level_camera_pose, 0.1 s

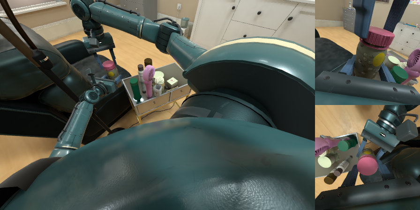R -246 314 467, -1 100 -1, -87 -1 -49, 55. L -244 400 471, 21 23 95, 98 0 -22, 59. Camera 569, 0 83 56, 100 0 0
R438579367499600499413499451055 L439600368521523595598500478059

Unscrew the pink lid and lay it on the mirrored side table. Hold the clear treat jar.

R439579367500600500444500417046 L439600368521524595598500478050
